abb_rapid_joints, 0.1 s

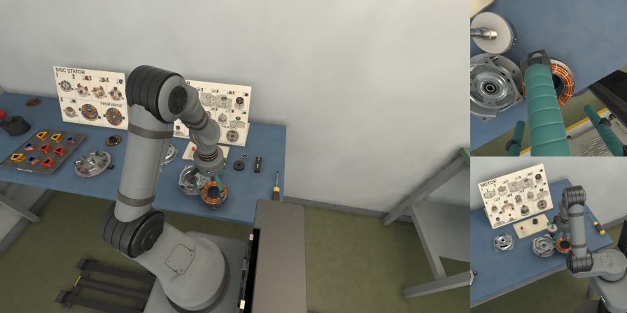R joints 19 87 31 126 -7 26 -33, 124 -345 93, 0 -1 -100, -98 -19 0, 128. Torso joints 855. Base. Camera -46 93 815, 12 -64 -76, -98 -18 0
MoveAbsJ [19.1,86.9,31.5,125.5,-6.8,26.2,-33.3], vmax, fine, tool0;
g_MoveTo 127.9;
Set_torso [854.9];
Set_base [0.0,0.0,0.0];

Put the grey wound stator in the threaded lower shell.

MoveAbsJ [18.9,87.0,32.5,125.4,-6.6,25.1,-32.9], vmax, fine, tool0;
